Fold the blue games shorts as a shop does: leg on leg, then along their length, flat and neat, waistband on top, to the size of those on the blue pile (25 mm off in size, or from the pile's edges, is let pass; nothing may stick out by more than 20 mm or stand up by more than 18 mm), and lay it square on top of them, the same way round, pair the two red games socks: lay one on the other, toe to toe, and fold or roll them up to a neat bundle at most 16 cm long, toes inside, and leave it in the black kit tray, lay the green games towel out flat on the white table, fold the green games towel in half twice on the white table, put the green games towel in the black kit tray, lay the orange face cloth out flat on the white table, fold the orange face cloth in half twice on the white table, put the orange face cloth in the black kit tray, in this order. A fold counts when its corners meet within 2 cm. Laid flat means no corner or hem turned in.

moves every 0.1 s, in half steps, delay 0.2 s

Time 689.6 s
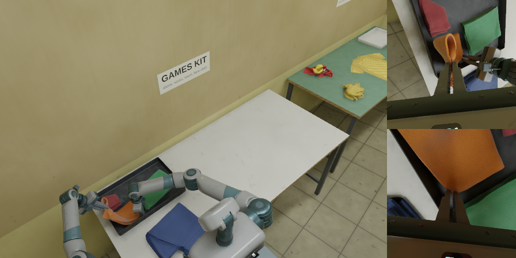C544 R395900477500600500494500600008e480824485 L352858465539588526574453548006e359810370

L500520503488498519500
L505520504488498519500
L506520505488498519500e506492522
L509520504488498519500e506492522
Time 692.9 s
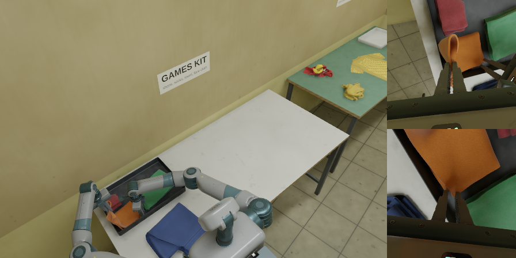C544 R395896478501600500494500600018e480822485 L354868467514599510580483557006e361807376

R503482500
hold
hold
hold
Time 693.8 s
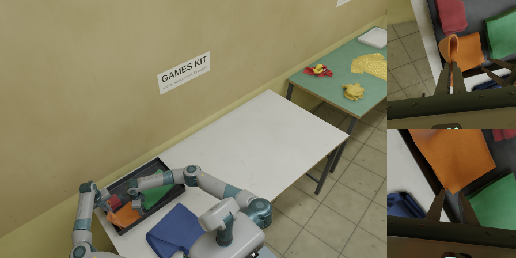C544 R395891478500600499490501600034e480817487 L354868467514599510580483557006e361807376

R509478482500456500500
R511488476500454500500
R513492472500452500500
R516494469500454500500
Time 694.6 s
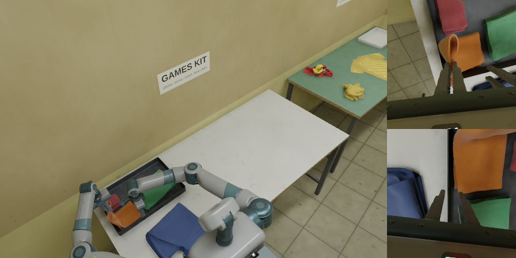C544 R398886470500600500445500584034e481815488 L354868467514599510580483557006e361807376

hold
R504498498
hold
hold
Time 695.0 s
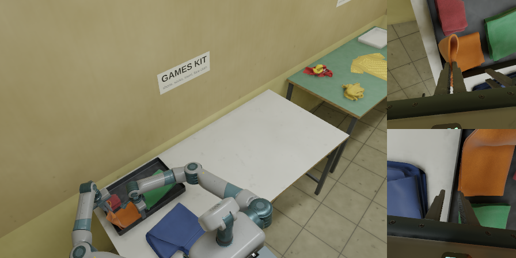C544 R398886469500600500439500580034e481815489 L354868467514599510580483557006e361807376

B500501499
R502498497500498500500 L502496494500498500500 B500503497
R501498496500496500500 L502498491 B500505494
R499498492 L499498484500496500500 B499508491
R500498490499494502500e495494496 L502498481500494500500 B499510488
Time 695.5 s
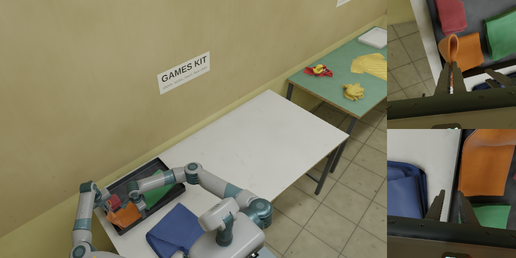C544 R398886469500600500439500580034e481815488 L354868467514598510581483557006e360807377

R499496487499492502500e494494495 L501496476500492500500 B499512486
R499496487500492500500 L500496473499492502500 B499513484
R499498487500492500500 L500498473500492500500 B499514483
R499498484500492500500 L499498473500492500500 B500515483
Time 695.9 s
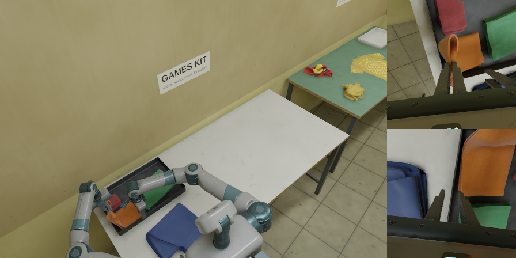C544 R398886469500600500440500580034e482815486 L354868467514598510581483556006e357807376

R500498486502490501500 L500498471500490500500 B500515483
R497498486502492501500 L498498473500490500500 B499514483
R499498487500492500500 L500498474500492500500 B499512485
R500496488500494500500 L502496478500494500500 B499510487
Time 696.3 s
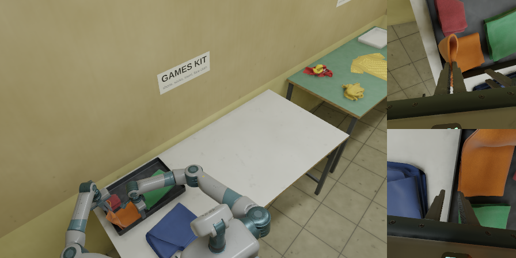C544 R398886469500600500440500580034e482815483 L353868468514598510581483556006e349808376

R501496491500494500500 L501496482 B499508490
R501498494 L501498487499496502500 B500506493
L501496489 B500504496
R502498497499498502500
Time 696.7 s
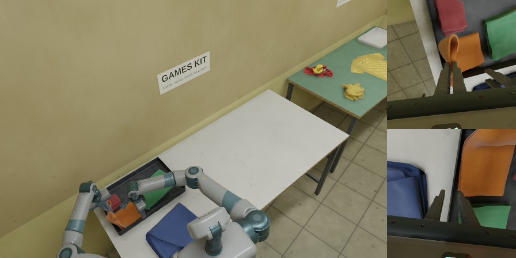C544 R398886469500600500440500580034e482814481 L354868467514598510581483556006e346808375

hold
hold
R503498499500500500500
R503498499
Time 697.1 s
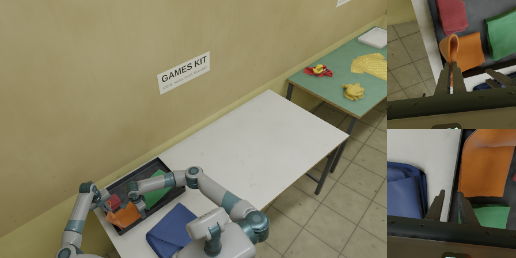C544 R398886468500600500439500579034e483815481 L354868467514599510581483557006e345808375

hold
L503498499
hold
hold
R504512500
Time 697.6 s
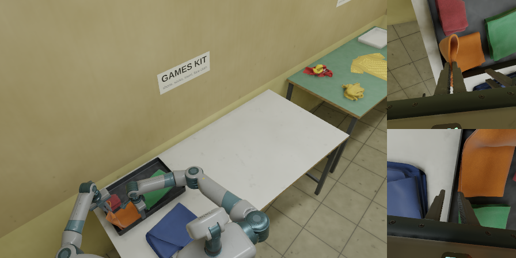C544 R398886468500600500439500579034e482815481 L354868467514599510581483557006e345808375

R504528500
R504540500
R504542500
R504542500
R503540499
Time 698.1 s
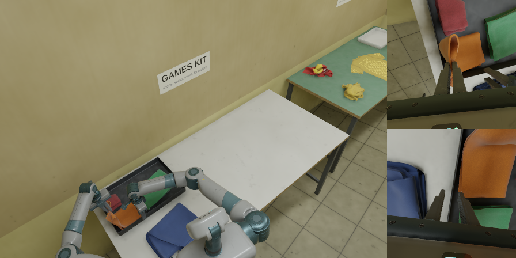C544 R398889469500600500439500579034e483817480 L354868467514599510581483557006e345808375

R503528499
hold
R503502499
hold
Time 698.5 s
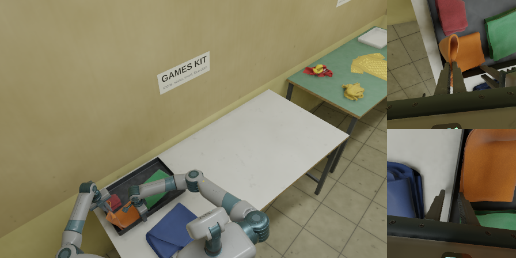C544 R398897469500600500439500579034e483821479 L354868467514599510581483557006e345808375

hold
R504504500
R505512498
R505516498
R504516500
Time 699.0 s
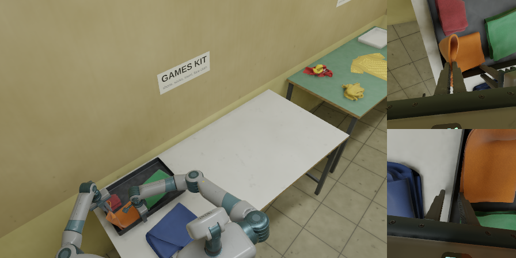C544 R398897469500600500439500579034e483822479 L354868467514599510581483557006e345808375

R503512499
R503508499
hold
hold
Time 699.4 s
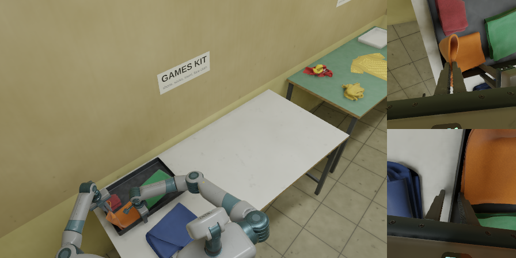C544 R399900469500600500439500579034e483824479 L354868467514599510581483557006e345808375

L501496498501500498500
L499496497504500493500
L496496495510500487500
L493496492513502480500
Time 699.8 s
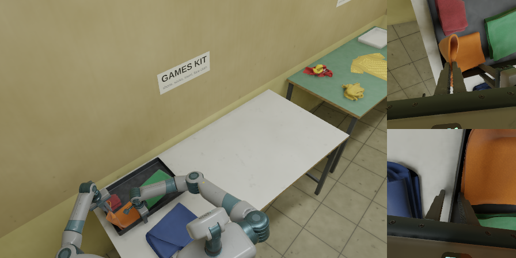C544 R399901469500600500439500579034e483824479 L353868467514598510581482557006e345808375

L490496490518502476500
L488496489521502471500
L486496488522502469500
L483494486523502467500
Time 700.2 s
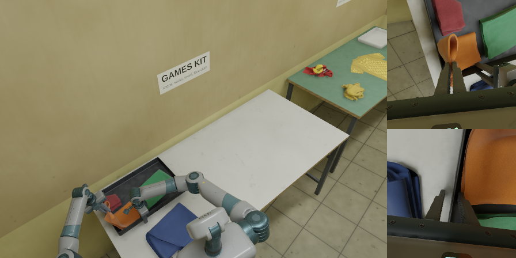C544 R399901469500600500439500579034e483824479 L352868466526595518578469554006e344810370

L481494485523502467500
L481494485523502467500
L479494484523502467500
L479494484523502467500
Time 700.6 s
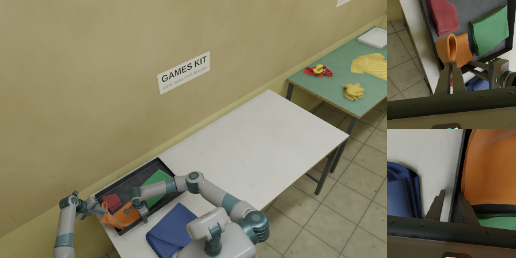C544 R399901469500600500439500579034e483824479 L348868463546584530570445547006e343816361

L479498481523502467500
L477502480523504467500
L476508477523504467500
L476514477521504466500
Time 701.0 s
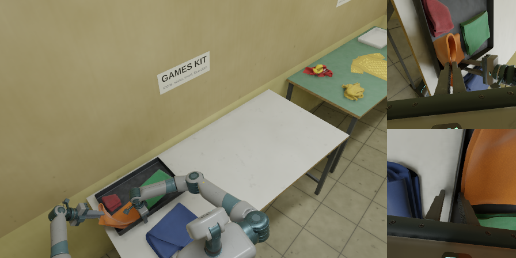C544 R399901469500600500439500579034e483824479 L345867461559571538559429539006e343820358

L476516477520504468500
L479514479517502473500
L484510484513502480500
L491506488510502487500
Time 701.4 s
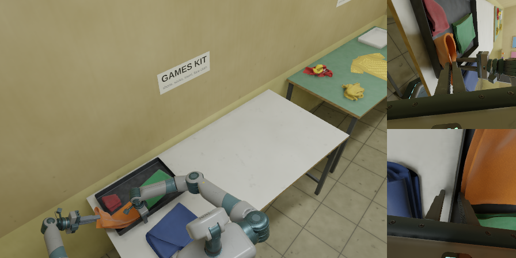C544 R399901469500600500439500579034e483824479 L340870457573552545544415528005e345827360

L497502494
L502500497502500497500
L504498497500500500507
hold
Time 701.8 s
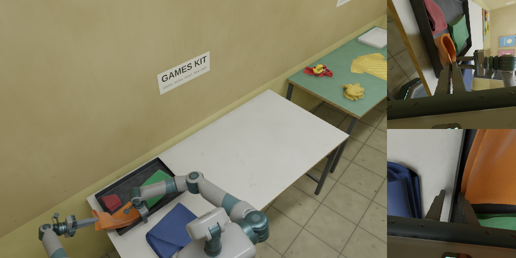C544 R399901469500600500439500579034e483824479 L338871455577544547538410522005e346830364

L503496499500500500500
hold
hold
hold
L504498497
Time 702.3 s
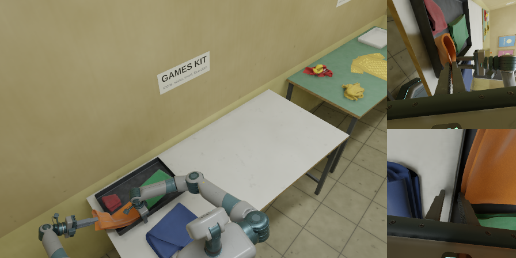C544 R399901469500600500439500579034e483824479 L337871455577544547538410523005e346831364

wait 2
L502496497501500498500
L500496496502500497500
L500494496503500495500
L501494494503500495500
L499494493503500495500
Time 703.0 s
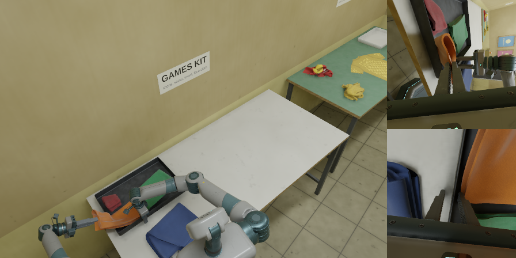C544 R399901469500600500439500579034e483824479 L337871455577543547537410522005e347831365

hold
L500496496502500497500
hold
L504496497
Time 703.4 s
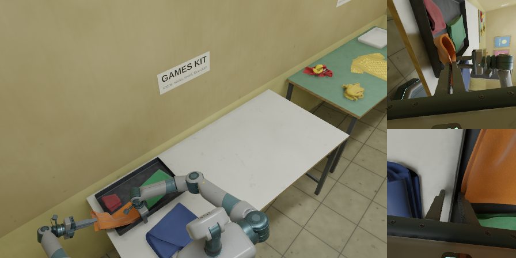C544 R399901469500600500439500579034e483824479 L336871454578540547534408521005e347831366

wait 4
L505496498
hold
hold
hold
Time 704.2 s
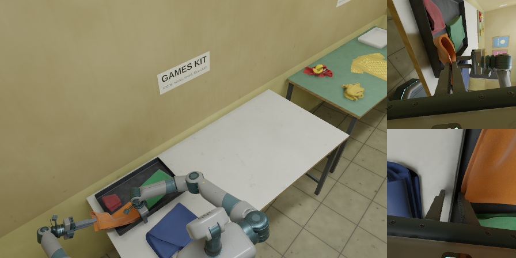C544 R399901469500600500439500579034e483824479 L336871454579539548533408520005e347831366

L507496499
L511498504
L518498508
L526498515e501500503
L531498518
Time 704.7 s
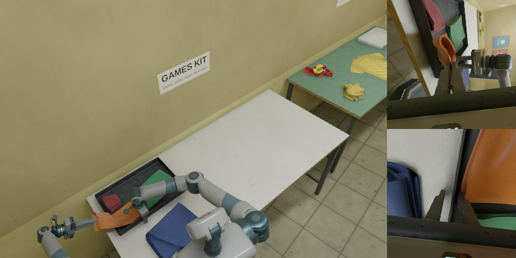C544 R399901469500600500439500579034e483824479 L337871455579539548533408520005e347831366

L536498522
L537498523
L540498523
L538498522499498502500
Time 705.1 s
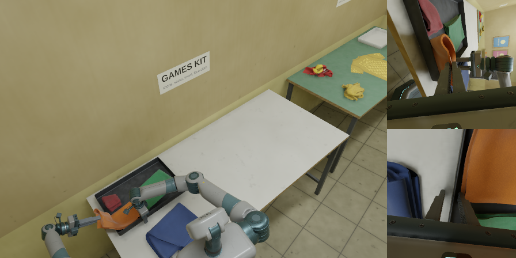C544 R399901469500600500439500579034e483824479 L342871458579539547533408520005e347832364

L537496523498496503500
L537496523497496505500
L538496522
L537496521498496503500
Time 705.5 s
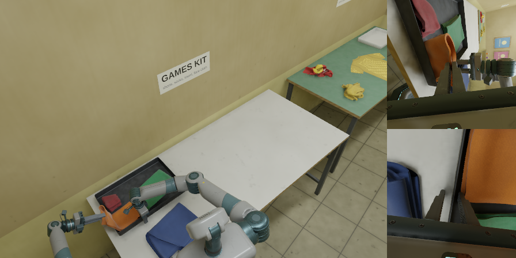C544 R399901469500600500439500579034e483824479 L348871463577541548535409522005e347833361

L533496519498496503500
L524496514
L518496508
hold
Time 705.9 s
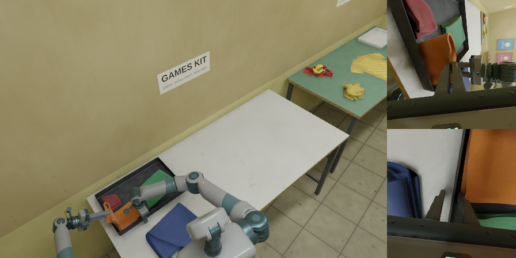C544 R399901469500600500439500579034e483824479 L353871466576543549536410524005e346834360

L506498501
hold
hold
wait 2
R503496499
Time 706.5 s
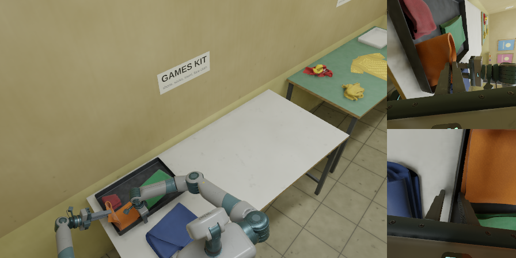C544 R399901469500600500439500579034e483824479 L355871466576543549536410524005e346834359

R503490499
R503484499
R504476497
R504462497
R504450497
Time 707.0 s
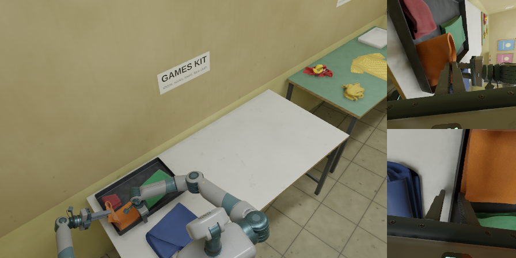C544 R399899469500600500439500579034e483823479 L355871466576543549536410524005e346834359

R503440499e495462504
R503438499
R504454500
hold
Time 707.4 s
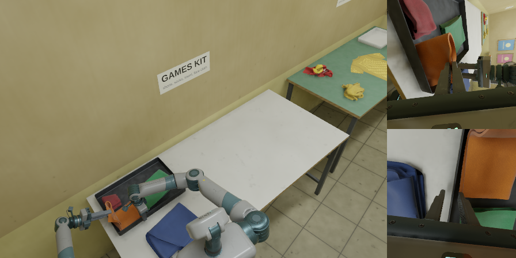C544 R399891469500600500439500579034e483819480 L355871466576543549536410524005e346834359

hold
hold
hold
R505492503500500500540
R510484510500500500540
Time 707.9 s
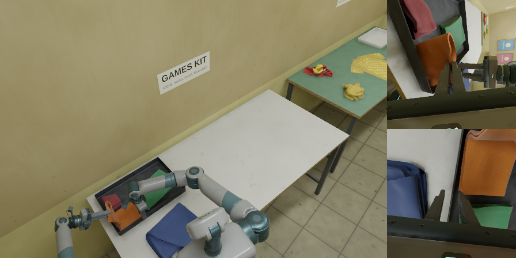C544 R399887469500600500439500579034e483815481 L355871466576543549536410524005e347834359

R521470523500500500540
R532460534500500500516
R543458542
R552464550
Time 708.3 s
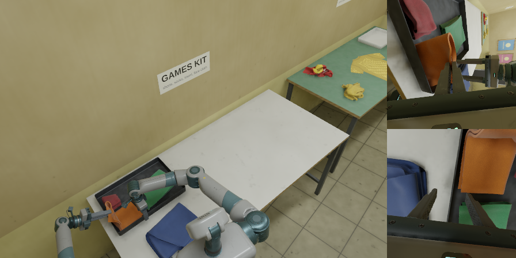C544 R400885470500600500439500579078e485814482 L355871466576543549536410524005e347834359

R559470554 L503496499499500502500
R562474558
R563480556
R560486552e558490532
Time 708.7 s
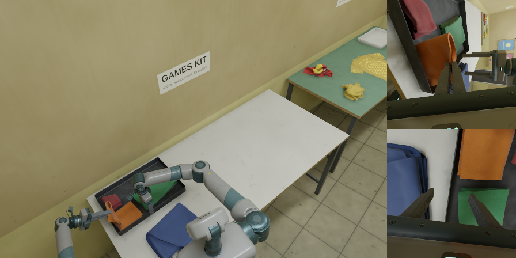C544 R408879478500600500439500579091e493811489 L355871466576543549536410524005e346834359

R550492542
R536494529
R522498514
R510498506
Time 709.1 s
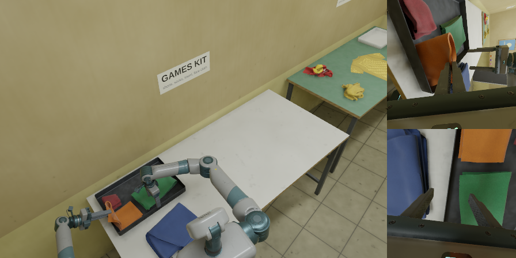C544 R417877487500600500439500579091e503810495 L355871467575544549537410524005e346833359

hold
hold
L510498503499500502500
L518498508497498505500
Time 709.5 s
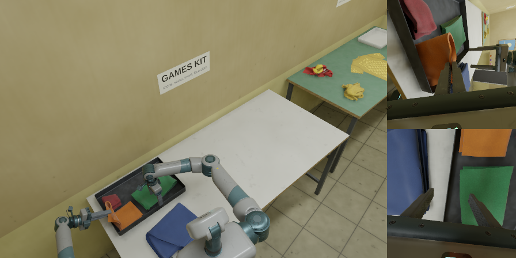C544 R419876489500600500439500579091e505809496 L354871466575544549537410524005e346833359

L532500516494496510500
L542500523491496516500
L547504526487494520500e493476505
L549506527485494523500
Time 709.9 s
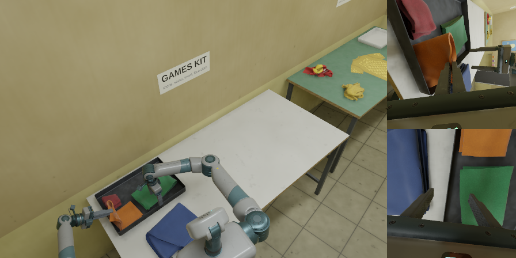C544 R419876489500600500439500579091e505809496 L358871468573548549540412527005e346833359

L545510525483494527500
L543512522481494526500
L538514519481494526500
L534518517481494526500
